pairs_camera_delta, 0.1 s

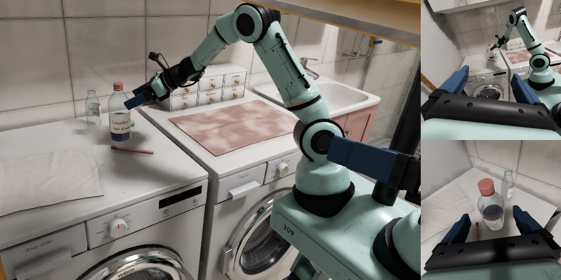R -253 -137 1100, -88 39 27, 6 -48 88, 94. L 183 19 390, -54 -26 80, 80 14 58, 94. Camera 582, 9 -87 -48

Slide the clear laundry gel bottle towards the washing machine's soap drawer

R: position x=-31 y=+19 z=+13 rotation rx=-0.4 ry=-0.2 rz=+0.2 | L: position x=+0 y=+0 z=+0
